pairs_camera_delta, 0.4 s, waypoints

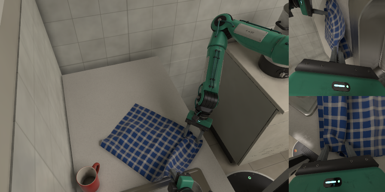R 225 196 1100, -25 86 44, -89 -39 25, 54. L 111 304 907, -21 -29 93, -22 94 24, 3. Camera 973, 1 -66 -75

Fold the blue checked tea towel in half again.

R: position x=+1 y=-3 z=-4 rotation rx=-0.6 ry=+0.8 rz=-0.7 grip=+1 | L: position x=+0 y=+0 z=+0 grip=+2
